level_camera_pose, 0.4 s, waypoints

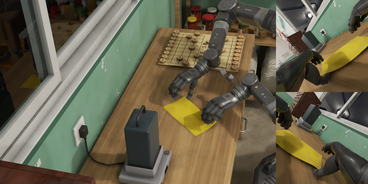R 121 1117 1548, -41 86 -29, -70 -51 -51, 74, tips 18 7 126, 21 96 125, 4 96 125, -13 96 121, -28 97 106. L 224 1126 1388, -45 86 -23, 76 51 41, 48, tips 16 -17 122, 21 -80 125, 4 -80 125, -12 -81 122, -28 -82 109. Camera 1153, -4 57 82, 100 7 0
R530779637459586471430449449074t500500500i500500500m500500500r500500500l500500500 L556781597455586477576551541048t500500500i500500500m500500500r500500500l500500500

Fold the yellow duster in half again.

R533782639459587471430450449096t501470492m500501501 L558781599455586477576550541069t499521500i499501501m501501500l500501501
